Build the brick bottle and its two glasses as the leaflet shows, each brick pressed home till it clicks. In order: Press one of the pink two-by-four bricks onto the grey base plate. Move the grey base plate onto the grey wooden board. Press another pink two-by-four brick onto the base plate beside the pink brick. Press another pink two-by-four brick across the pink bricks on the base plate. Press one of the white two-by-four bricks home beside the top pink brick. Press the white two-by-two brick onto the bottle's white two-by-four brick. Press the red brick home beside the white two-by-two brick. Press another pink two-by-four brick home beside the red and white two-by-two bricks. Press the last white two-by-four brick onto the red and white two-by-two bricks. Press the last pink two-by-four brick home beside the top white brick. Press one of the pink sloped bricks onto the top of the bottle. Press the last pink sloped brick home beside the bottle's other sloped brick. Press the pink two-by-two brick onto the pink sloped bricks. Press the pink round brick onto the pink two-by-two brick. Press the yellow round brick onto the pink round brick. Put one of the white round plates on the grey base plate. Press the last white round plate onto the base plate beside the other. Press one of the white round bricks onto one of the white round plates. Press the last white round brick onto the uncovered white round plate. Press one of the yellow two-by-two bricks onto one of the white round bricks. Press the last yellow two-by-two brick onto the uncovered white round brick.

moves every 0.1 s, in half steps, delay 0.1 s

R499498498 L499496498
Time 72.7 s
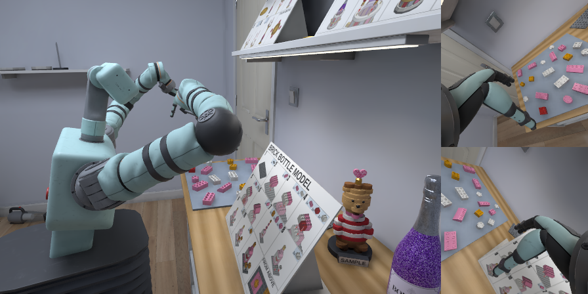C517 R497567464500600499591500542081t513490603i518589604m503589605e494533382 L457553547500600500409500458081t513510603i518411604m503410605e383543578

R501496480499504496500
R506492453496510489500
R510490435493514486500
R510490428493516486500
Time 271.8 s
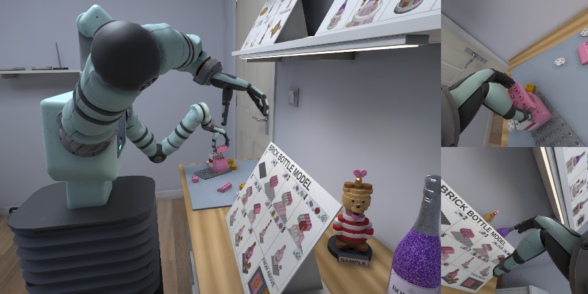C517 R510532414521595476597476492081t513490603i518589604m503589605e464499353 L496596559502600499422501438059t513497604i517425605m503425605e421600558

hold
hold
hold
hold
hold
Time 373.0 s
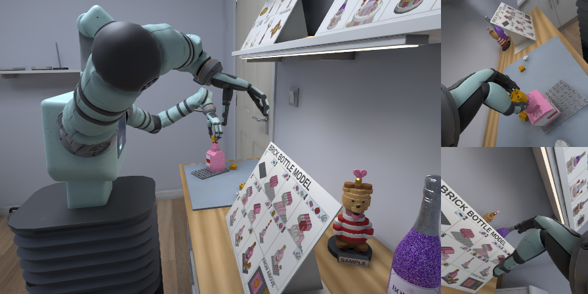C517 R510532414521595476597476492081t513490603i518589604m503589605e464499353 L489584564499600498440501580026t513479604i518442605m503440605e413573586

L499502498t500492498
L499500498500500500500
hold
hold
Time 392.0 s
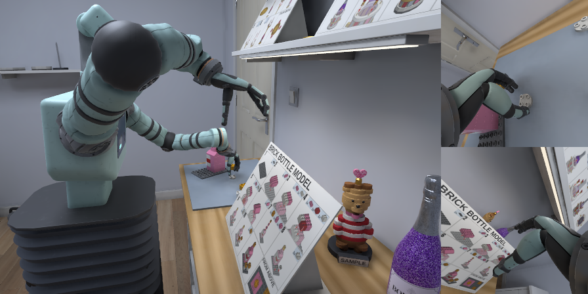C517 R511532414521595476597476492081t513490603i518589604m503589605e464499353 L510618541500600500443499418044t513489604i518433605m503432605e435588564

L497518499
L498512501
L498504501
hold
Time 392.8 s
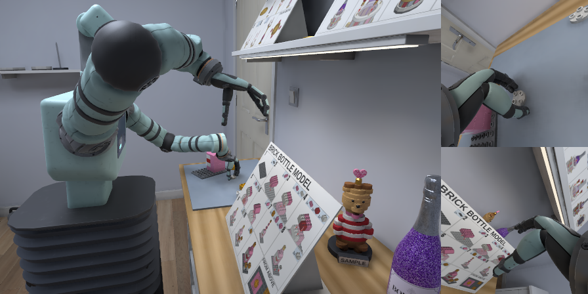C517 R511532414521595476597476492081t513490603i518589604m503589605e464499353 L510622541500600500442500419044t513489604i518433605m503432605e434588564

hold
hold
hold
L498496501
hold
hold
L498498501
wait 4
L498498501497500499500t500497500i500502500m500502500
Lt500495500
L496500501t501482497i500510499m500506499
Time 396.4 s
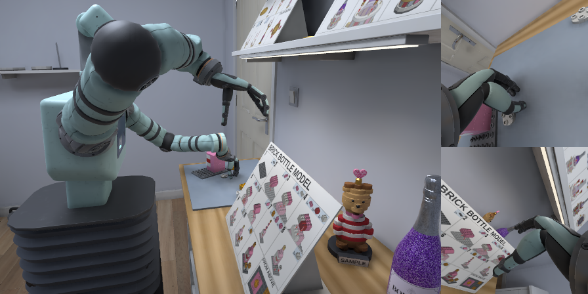C517 R510532414521595476597476492081t513490603i518589604m503589605e464499353 L510623542501600499442500419023t513478604i518442606m503443605e434588564

hold
Lt500504500
Lt500503500
L497502499t500505500i500499499m500496500
L498492501498498501500t500511500i500492500m500490500
L496482501500496500500t500512500i499490500m500488500
L492472503502494499500t500506500i500493500m500493500e504496501
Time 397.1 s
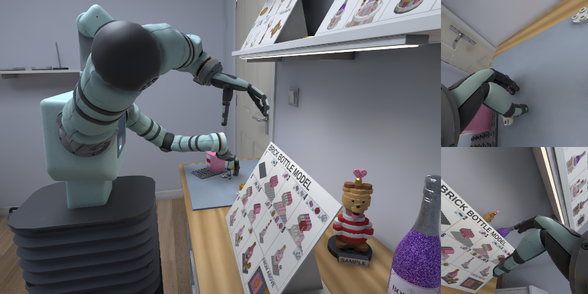C517 R511532414521595476597476492081t513490603i518589604m503589605e464499353 L510621542501600499443500418041t513489604i518436605m503434605e434588564

L484470504502494499500t500499500i500498500m500499500
L477480506502492499500m500502500
L469492509502492499500
L468500512502494499500
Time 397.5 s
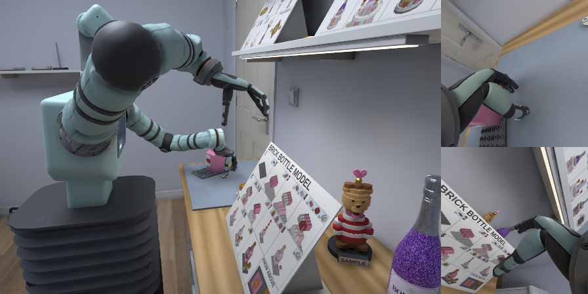C517 R510532414521595476597476492081t513490603i518589604m503589605e464499353 L506617543501600501448501415042t513488604i518434605m503433605e432589565

L468502512502494499500
L476500509503494501500
L483500506
L490498502500498500500
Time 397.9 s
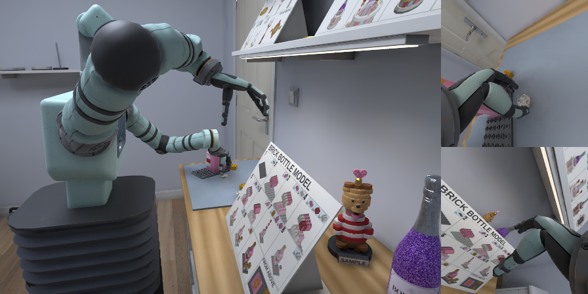C517 R510532414521595476597476492081t513490603i518589604m503589605e464499353 L501618546501600502451502413042t513488604i518434605m503434605e428591565

hold
hold
hold
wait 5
L498504501
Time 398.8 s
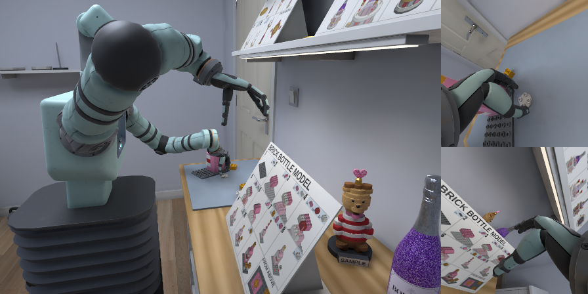C517 R511532414521595476597476492081t513490603i518589604m503589605e464499353 L500618546501600502451502413042t513488604i518434605m503434605e427592565

L498510501
L497514499500502500500
L497514499
L497510499
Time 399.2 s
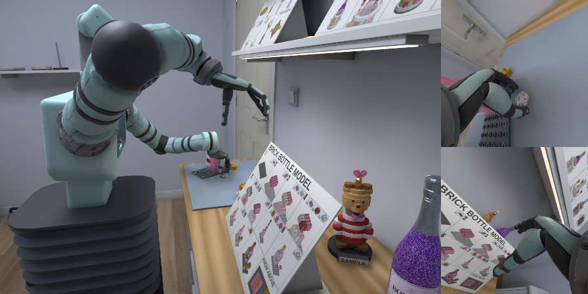C517 R511532414521595476597476492081t513490603i518589604m503589605e464499353 L500622546501600502450502413042t513488604i518434605m503434605e427592566

L497504499
hold
L497498499
hold
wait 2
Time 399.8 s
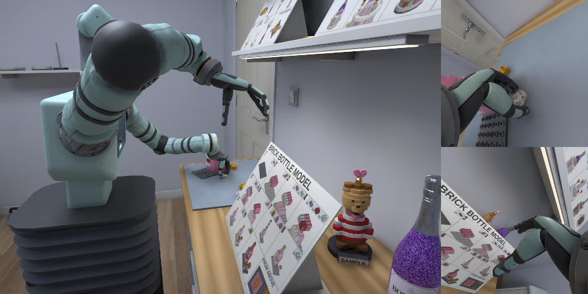C517 R511532414521595476597476492081t513490603i518589604m503589605e464499353 L500622545501600502450502413041t513488604i518434605m503434605e426592566

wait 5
L497498499t500496500i500503500m500502500
L497500499t500492499i500506499m500503499
L497502499t500491499m500503499
Lt501492499i500505499m500503499
Lt500501501i500498501m500500501
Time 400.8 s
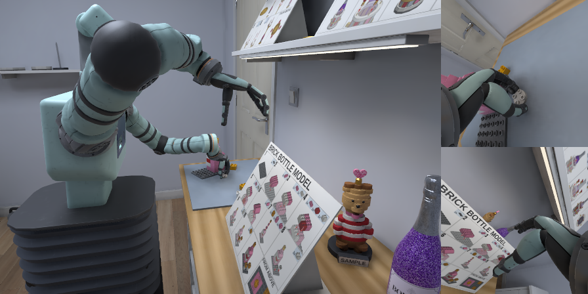C517 R510532414521595476597476492081t513490603i518589604m503589605e464499353 L500623545501600502450502413030t513482604i518440604m503437604e426592566

Lt500503501m500500501
Lt500504501
Lt500500501i500502500m500503500
Lt500497500m500501500
Lt500494499i500505499m500502499
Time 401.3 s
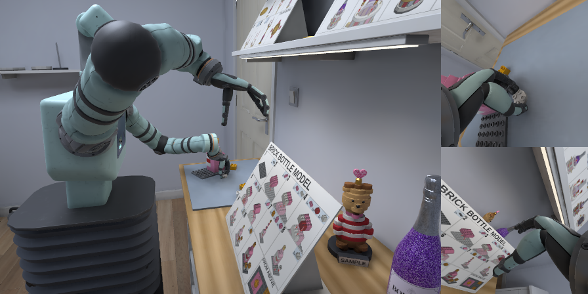C517 R510532414521595476597476492081t513490603i518589604m503589605e464499353 L500622545501600501450502413031t513482605i518439605m503439605e426592566

Lt500499500i500501500m500502500
hold
hold
Li500501500
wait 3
Lt500499500
L498500501
L498496501
L498492501e506494504
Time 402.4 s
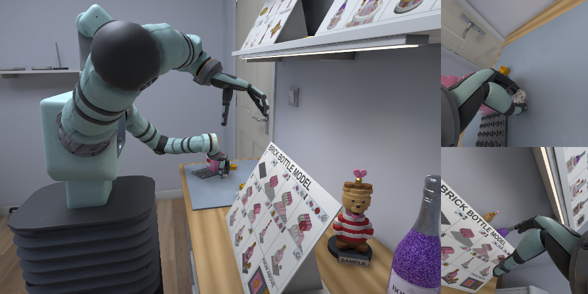C517 R510532414521595476597476492081t513490603i518589604m503589605e464499353 L500622545501600502450502413029t513482605i518440605m504440605e426592566

L497488499500500500500t500498499
L497484499
L498482501
L498486501
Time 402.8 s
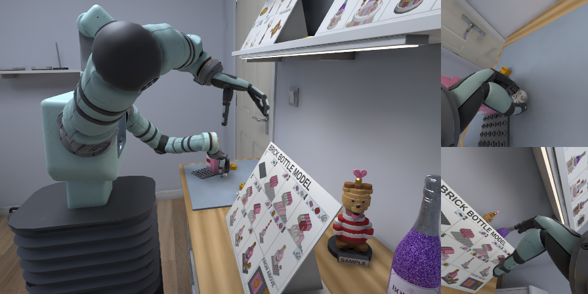C517 R511532414521595476597476493081t513490603i518589604m503589605e464499353 L500620545501600501450502413028t513480604i518440605m504440605e427591566

Lt500501501
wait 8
Li500499500
Lt500505500i499493501m500506496
Lt500513501i498486501m500516485
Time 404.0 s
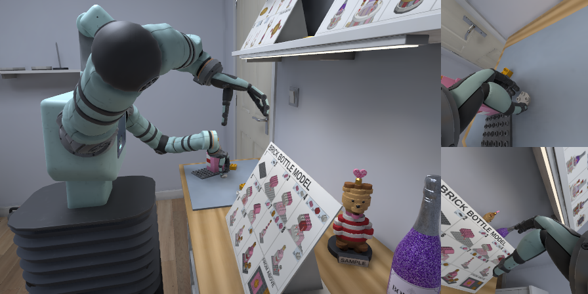C517 R511532414521595476597476492081t513490603i518589604m503589605e464499353 L500619545501600502450502413028t513481605i518440606m504441605e427591566

Lt500522500i496477499m501522468
Lt500521499i496478497m502514467
hold
Lt501509498m500502490
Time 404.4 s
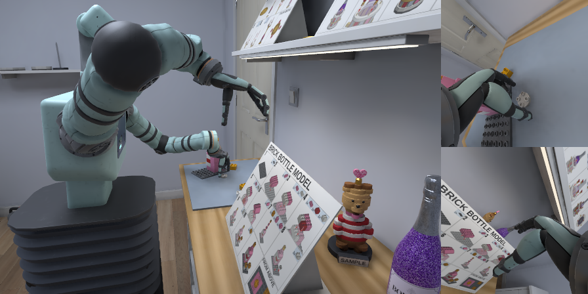C517 R511532414521595476597476492081t513490603i518589604m503589605e464499353 L500619545501600502450502413052t513503605i514415605m505462571e427591566

Lt500506499m500501494
hold
hold
Lt500493501i500508500
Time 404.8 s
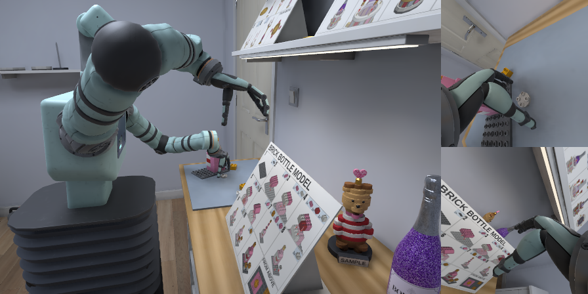C517 R511532414521595476597476492081t513490603i518589604m503589605e464499353 L500619545501600502450502413060t513510603i513411604m505463563e427591566

Lt500490498i500515492
Lt500487492i500517487
Lt500488488i500511489
Lt500490489i500503495
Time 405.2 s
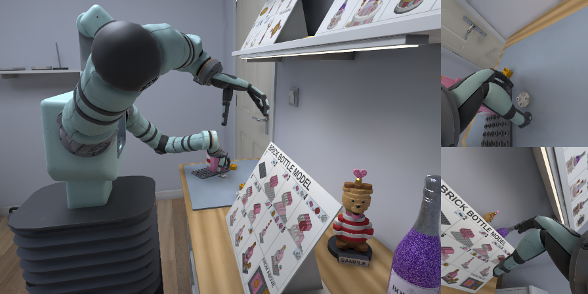C517 R511532414521595476597476492081t513490603i518589604m503589605e464499353 L500619545501600502450502413038t513497600i513430594m505463563e427591566

Lt500496494i500502499
Lt500498499i500500499
Lt500499501i500503499m500500498
Lt500498499i500501500m500500499
Lt500499500i500502500
Lt500502499i500499500m500500501
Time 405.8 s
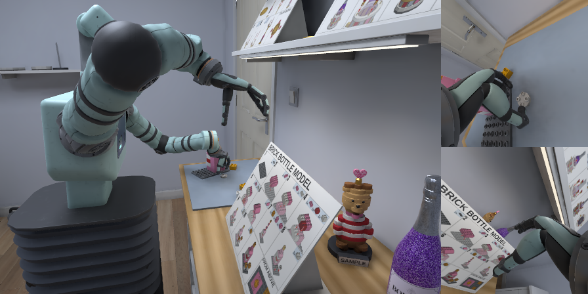C517 R511532414521595476597476492081t513490603i518589604m503589605e464499353 L500619545501600502450502413029t513489591i513432591m505463562e427591566

Lt500502499
Lt500499499
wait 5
L497504499500496500500
L497514499498490501500
L496520501498486501500
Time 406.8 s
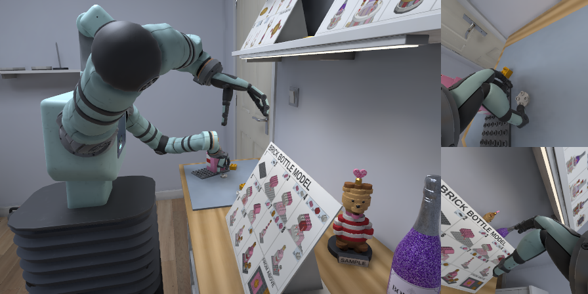C517 R510532414521595476597476492081t513490603i518589604m503589605e464499353 L500621545501600501453501412028t513489591i513432591m505463562e427592565

L496522501498486501500
L498518501498488501500
L498510501498492501500
L498504501
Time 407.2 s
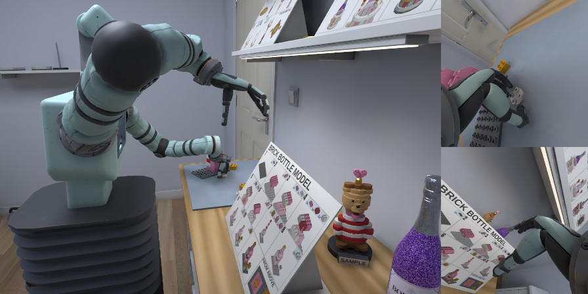C517 R511532414521595476597476492081t513490603i518589604m503589605e464499353 L500626545500600500461500408028t513489591i513432591m505463562e427595562

hold
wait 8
L498498501
L498500501
L497502499
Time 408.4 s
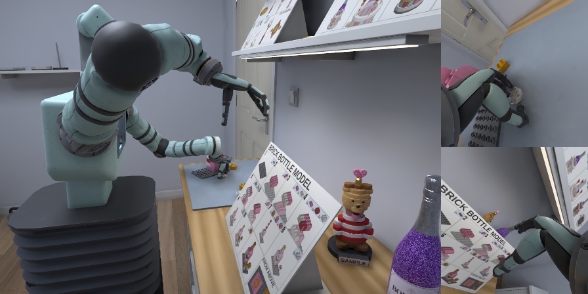C517 R511532414521595476597476492081t513490603i518589604m503589605e464499353 L500626545500600499462499408028t513489591i513432591m505463562e427595562

Lt499500500
hold
Lt499501500
hold
Lt500498500i500503501
Lt501495500i500505501
hold
L497500499500500500500i501505500
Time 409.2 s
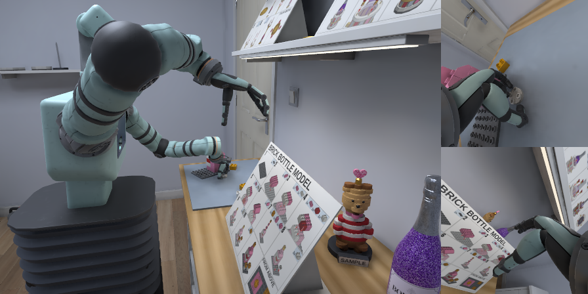C517 R510532414521595476597476492081t513490603i518589604m503589605e464499353 L500626545500600500462500408024t513486591i513434591m505463562e427595562

Li501505500
Li501505500
Lt500503500i500501500
Lt500499499i500503499m500500499
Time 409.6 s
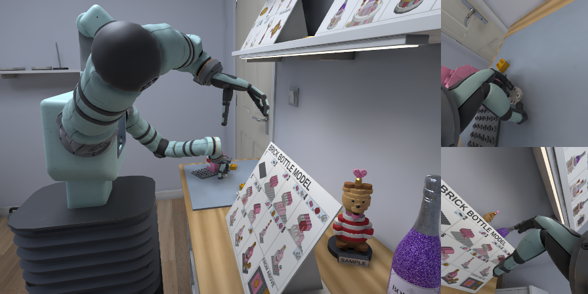C517 R511532414521595476597476492081t513490603i518589604m503589605e464499353 L500626545500600500462500408019t513483591i514440591m505463562e427595562

Lt500497499i500504499m500500497
hold
L498498501t500497500i500503500m500500497
Lt501497500m500500497
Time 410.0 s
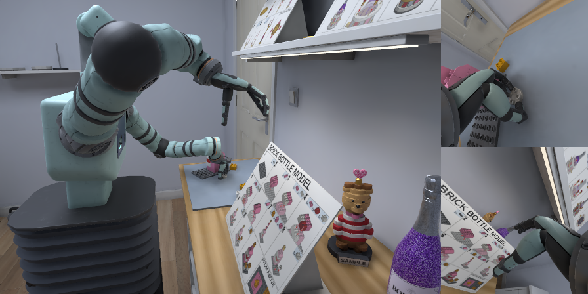C517 R511532414521595476597476492081t513490603i518589604m503589605e464499353 L500627545500600500462500408018t513482590i514442590m505463560e427595562

Lt501497500i501504500
L498494501t501497499m500500497
L496490501t500497499
L498486501t500499499i500503499m500500498
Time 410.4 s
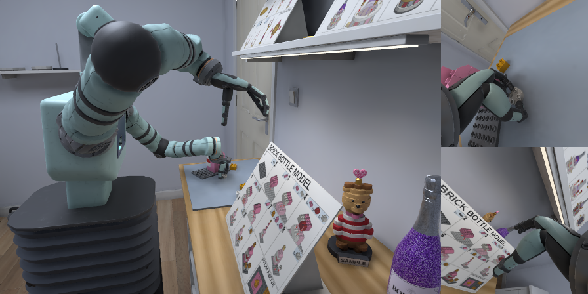C517 R511532414521595476597476492081t513490603i518589604m503589605e464499353 L500626545500600500462500408016t514481590i515442591m505463556e427595562

L500482500i500502500
L500480500m500500501
L498480501t499500500m500500503
L498486501i500502499e505496502
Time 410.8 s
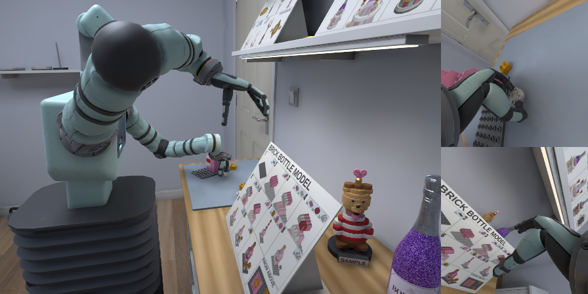C517 R511532414521595476597476492081t513490603i518589604m503589605e464499353 L500622545500600499462499408017t514482590i514442592m505463556e428595561

Lm500500503
Li500501499
hold
Li500501500
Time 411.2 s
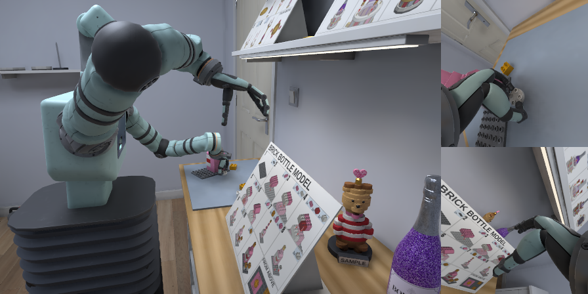C517 R511532414521595476597476492081t513490603i518589604m503589605e464499353 L500622545500600500462500408017t513482591i514442591m505463559e428595561

Lt500498499i500502499
Li500503499m500500499
Lm500500498
hold
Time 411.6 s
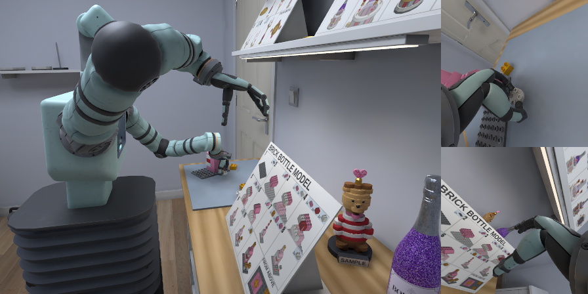C517 R511532414521595476597476492081t513490603i518589604m503589605e464499353 L500622545500600500462500408016t513481591i514442591m505463558e428595561

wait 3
Li500502500m500500501
Lt500499500
hold
Lm500500501
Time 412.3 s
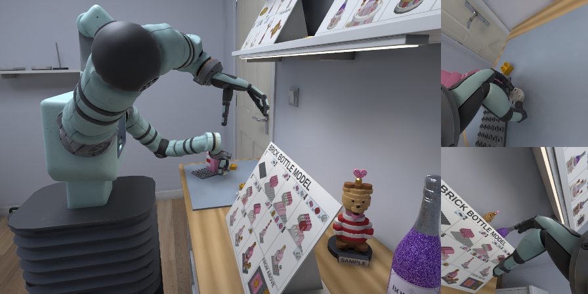C517 R511532414521595476597476492081t513490603i518589604m503589605e464499353 L500622545500600500462500408016t513481591i514442592m505463558e428595561

Lt500500499
Lm500500501
Lm500500501
Li500501500m500500501
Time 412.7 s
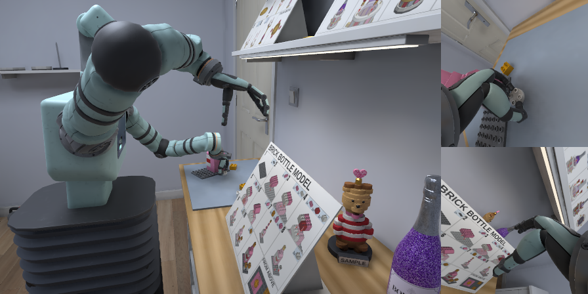C517 R511532414521595476597476492081t513490603i518589604m503589605e464499353 L500622545500600500462500408017t514482591i514442592m505463559e428595561

L500492494500504500500m500500501
L502486487500510500500
L501484485500518500500
L499488485498526501500
